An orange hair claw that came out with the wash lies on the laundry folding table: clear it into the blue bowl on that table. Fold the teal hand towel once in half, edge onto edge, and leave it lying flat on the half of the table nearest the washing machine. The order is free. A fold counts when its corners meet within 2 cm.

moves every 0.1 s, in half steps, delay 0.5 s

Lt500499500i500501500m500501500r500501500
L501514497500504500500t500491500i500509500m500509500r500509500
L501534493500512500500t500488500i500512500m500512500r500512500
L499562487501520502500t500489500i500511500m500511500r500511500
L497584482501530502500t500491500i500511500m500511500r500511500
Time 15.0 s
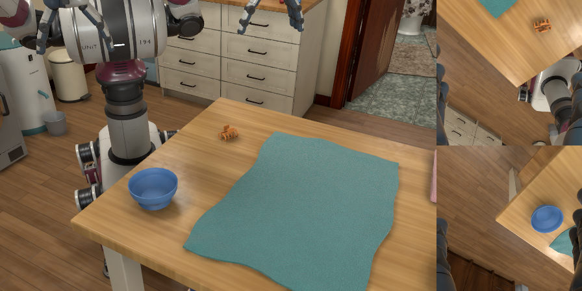C534 R419581469500600500596500528126t500425645i523574647m500574647r477574647e349542501 L532581506500600500404500472126t500576645i523426647m500426647r477426647e467528552

L491600480502540504500t500493500i500511500m500511500r500511500
L481608482503550503500t500494500i500511500m500511500r500511500
L470610485502558504500t500494500i500511500m500511500r500511500
L459606489500564504500t500493499i500511500m500511500r500511500
L449600493500568506500t500492499i500511500m500511500r500511500e505506491
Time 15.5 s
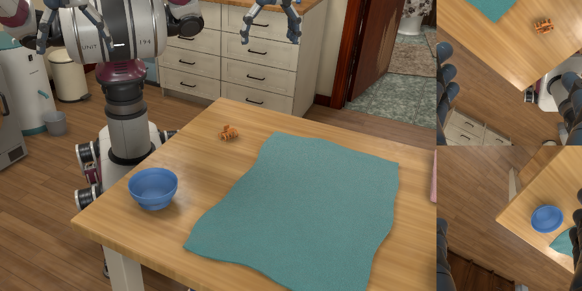C534 R419581469500600500596500528126t500425645i523574647m500574647r477574647e349542501 L532590504499600500402499483108t500564645i523439647m500439647r477439647e468529551

L441592494500572506500t500491500i500510500m500510500r500510500
L436580497500570506500t500490500i500505500m500505500r500505500
L437566500499566507500t500490500i500504500m500504500r500504500
L447550503499554507500t500490500
L461536501499540507500t500499500
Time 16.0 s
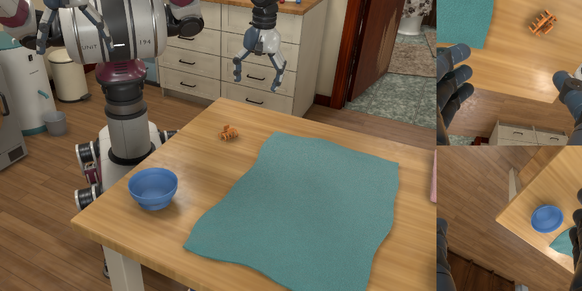C534 R419581469500600500596500528126t500425645i523574647m500574647r477574647e349542501 L524618500496600503406495533081t500555645i523456647m500456647r477456647e471531547

L477522501500524504500t500489499i500508499m500508499r500508499
Lt500498500i500501500m500501500r500501500
L498502501500502500500t500487498i500505499m500505499r500505499
Lt500499500i500497500m500497500r500497500
L500500500t500501500i500497500m500497500r500497500
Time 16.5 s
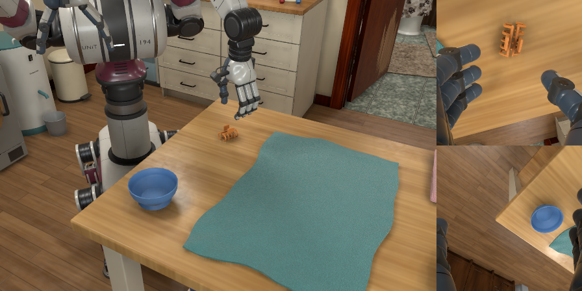C534 R419580469500600500596500528126t500425645i523574647m500574647r477574647e349542501 L509636500493600507439491578061t500542645i523464647m500463647r477463647e472532546

L500504500
L501522502500498500500
L501542502500496500500
L499554503
L499554503
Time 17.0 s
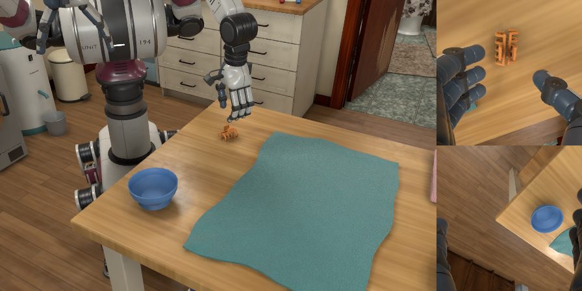C534 R419581469500600500596500528126t500425645i523574647m500574647r477574647e349542501 L507638500493599507445490583052t500535645i523466646m500466646r477466646e473532546

L497550503
L497544503
L497538503
L498532501
L498518501
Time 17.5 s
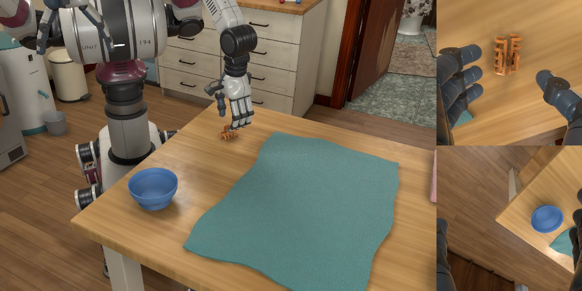C534 R419581469500600500596500528126t500425645i523574647m500574647r477574647e349542501 L507647500493599507443490582055t500537645i523465646m500465646r477465646e476534542

L500506500
hold
hold
Lt500495500i500505500m500505500r500505500
hold
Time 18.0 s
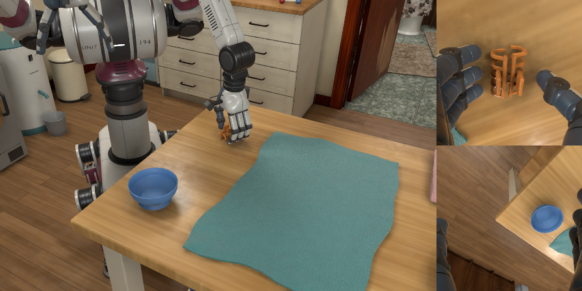C534 R419581469500600500596500528126t500425645i523574647m500574647r477574647e349542501 L507657501493599507443490582055t500537645i523465646m500465646r477465646e479539537

Lt500495500i500505500m500505500
Lt500495500i500505500m500505500r500505500
Lt500495500i500505500m500505500
Lt500495500i500505500m500505500r500504500
Lt500495500i500505500m500505500r500504500
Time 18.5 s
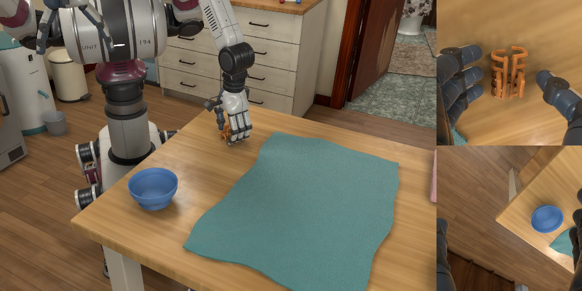C534 R419581469500600500596500528126t500425645i523574647m500574647r477574647e349542501 L507657501493600507443491582052t500536645i523466647m500466647r477466646e479539537

Lt500495500i500505500m500505500r500504500
Lt500495500i500505500m500505500r500504500
Lt500495500i500505500m500505500r500504500
Lt500500499i500501500m500500499r500504501
Lm500499500r500504501
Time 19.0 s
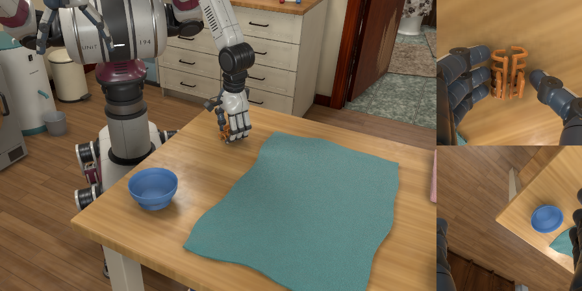C534 R419581469500600500596500528126t500425645i523574647m500574647r477574647e349542501 L507658501493600507443490582038t500529645i523474647m500474647r477471646e479539537

Lt500497499i500501500m500501500r500499500
Lt500493499i500503499m500504500r500500499
Lt500490498i500505499m500505499r500502499
Lt500490497i500506498m500506498r500504498
Lr500505499
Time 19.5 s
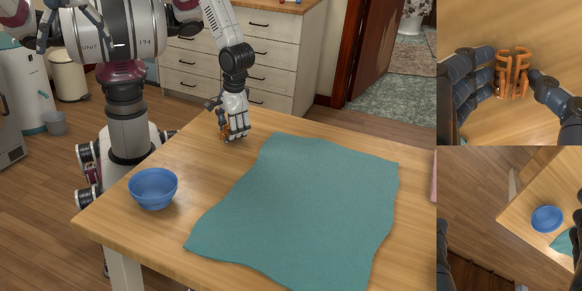C534 R419580469500600500596500528126t500425645i523574647m500574647r477574647e349542501 L507658501493600507443490582033t500527645i523477647m500477647r477477647e479539537

Lt500491498
Lr500504499
hold
hold
L495478493e481492506
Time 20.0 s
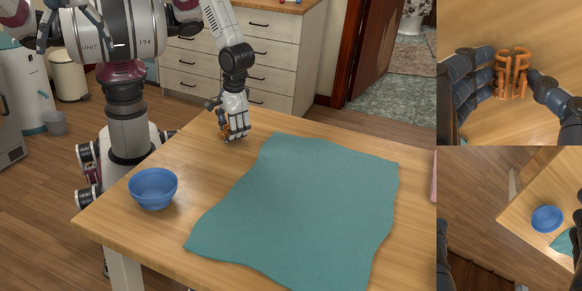C534 R419581469500600500596500528126t500425645i523574647m500574647r477574647e349542501 L507658501493600507443490582030t500525645i523478647m500477647r477477646e479539537

L489452485500498500500
L481426475500496500500
L475416465500494500500
L462420445497484499500
L450436428497470499500e467498505
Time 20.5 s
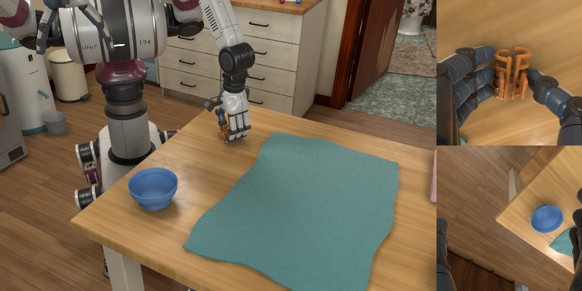C534 R419581469500600500596500528126t500425645i523574647m500574647r477574647e349542501 L506657501493599507443490582030t500525645i523478647m500477646r477477646e479539537

L438460413497458497500e491506493
L432480405495450498500e506514482
L427492398494444500500e511522474
L426496396492442501500e509530466
L428498396492440501500e508536462
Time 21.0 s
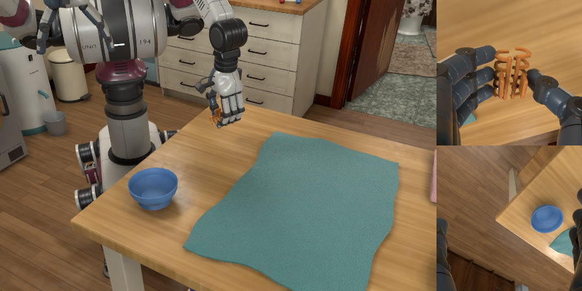C534 R419581469500600500596500528126t500425645i523574647m500574647r477574647e349542501 L499638491493600505436492576030t500525645i523478647m500477646r477477646e469535542

L429498398490442502500e506542456
L430502401491448504500e506550452
L433508407493456503500e508558451
L441518416494468502500e505566450
L452524427494480502500e504570453
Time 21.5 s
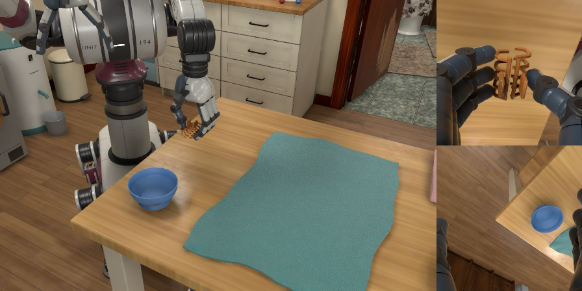C534 R419581469500600500596500528126t500425645i523574647m500574647r477574647e349542501 L481634465494600498408495539030t500525645i523478647m500477646r477477646e468539537

L461526443496490502500e496566460
L471524458e497556471
L484516477
hold
L500498500498500501500
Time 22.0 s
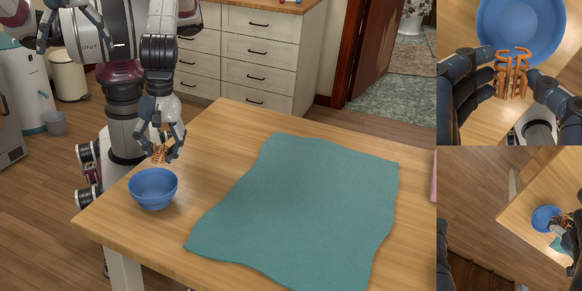C534 R419581469500600500596500528126t500425645i523574647m500574647r477574647e349542501 L464636441495599491400495501030t500525645i523478647m500477646r477477646e469554524

hold
hold
hold
hold
L502500499
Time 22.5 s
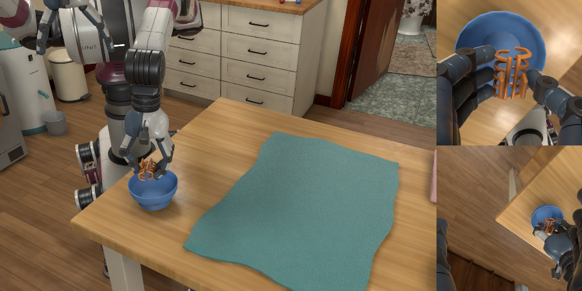C534 R419580469500600500596500528126t500425645i523574647m500574647r477574647e349542501 L459639434494599490400494499030t500525645i523478647m500477646r477477646e468565517

hold
hold
hold
hold
L502520499
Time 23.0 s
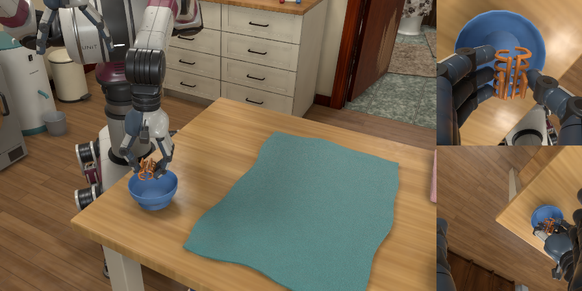C534 R419581469500600500596500528126t500425645i523574647m500574647r477574647e349542501 L459639434494599489400494499030t500525645i523478647m500477646r477477646e469565517

L502542499
L502552499
L500546500
L500538500
L500534500
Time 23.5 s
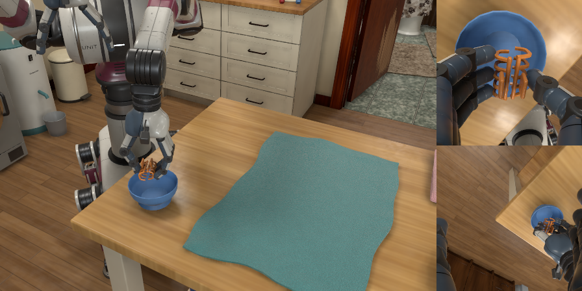C534 R419580469500600500596500528126t500425645i523574647m500574647r477574647e349542501 L460640433494599489400494499030t500525645i523478647m500477646r477477646e469565517

L500522500e508510494
hold
hold
hold
hold
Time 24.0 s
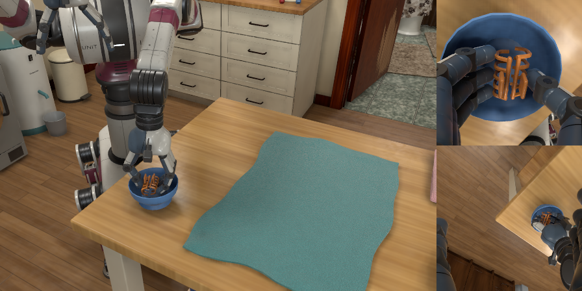C534 R419580469500600500596500528126t500425645i523574647m500574647r477574647e349542501 L460651433494599490400494499030t500525645i523478647m500477646r477477646e469570515

Lt500496499i500503500m500503500r500502500
Lt500501500i500501500m500501500r500500499
Lt500502500i500499500m500499500r500498500
Lt500503500i500497500m500497500r500497500
Lt500504500i500496500m500496500r500495500
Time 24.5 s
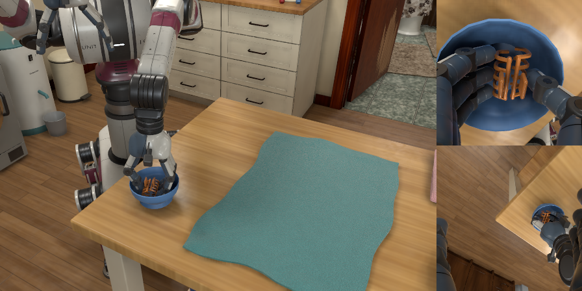C534 R419581469500600500596500528126t500425645i523574647m500574647r477574647e349542501 L460653433494599489400494499030t500525645i523478647m500477646r477477646e470571515

hold
Lt500504500r500495500
Lt500505500r500494500
Lr500493501
Lt500506501r500492501
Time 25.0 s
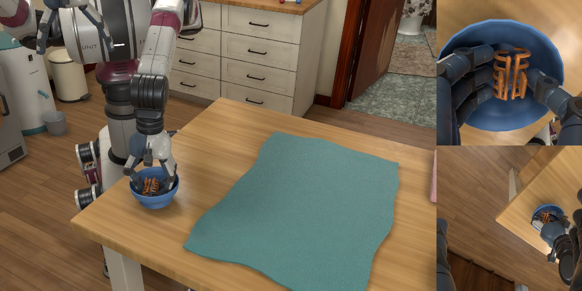C534 R419581469500600500596500528126t500425645i523574647m500574647r477574647e349542501 L460653433494599489400494499033t500526645i523475647m500475647r477477646e470571515

Lr500492501
Lt500506501r500491501
hold
Lr500491501
Lt500506501
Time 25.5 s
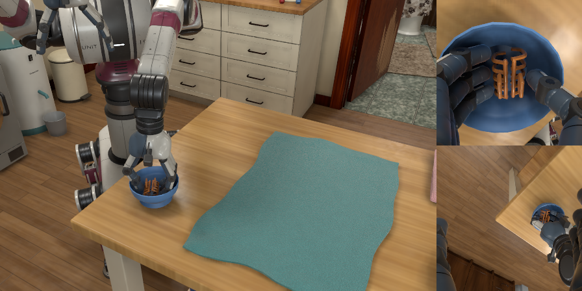C534 R419581469500600500596500528126t500425645i523574647m500574647r477574647e349542501 L460653433494599490400494499037t500527644i523473647m500473647r477476646e470571515

L500498500
L500478500r500491501
L500450500i500500499r500492500
L500422500t500502500r500498500
L500410500t500498500i500499500r500505500
